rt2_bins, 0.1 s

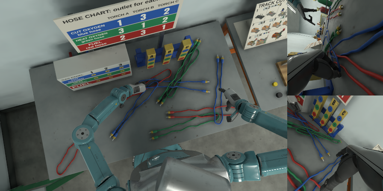R 339 -391 136, 0 0 -100, 100 0 0, 72, tips 15 -12 123, 16 105 124, 6 44 74. L 571 23 21, 53 -14 -84, 18 98 -5, 0, tips 15 -37 126, 16 -53 126, 6 -44 70. Base. Camera 264 85 1274, 18 -5 -98, -26 -96 0

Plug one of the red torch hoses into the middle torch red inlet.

0 128 128 128 128 128 128 64 128 128 128 128 128 128 128 128 128 128 128 130 128 128 128 255 128 128 128 128 128 128 128 128 127 128 128 128
